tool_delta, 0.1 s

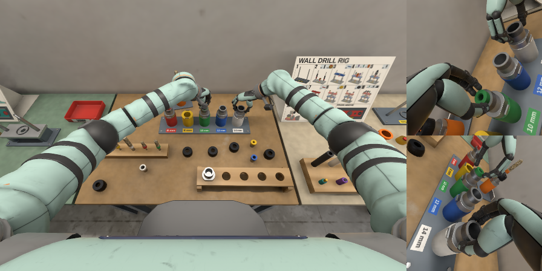R 171 564 491, 0 100 1, -92 0 39, 33, tips 14 16 104, 19 62 106, 5 62 106. L 4 538 492, 3 100 1, -51 2 -86, 24, tips 14 -21 104, 20 -58 106, 5 -57 106. Base. Head 0 56. Camera 1473, 0 85 53, 100 0 0

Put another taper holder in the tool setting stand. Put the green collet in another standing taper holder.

R508494482500500500517t500491500i500509500m500510500 L504505486500500501515t500508500i500492500m500491500 B500500500
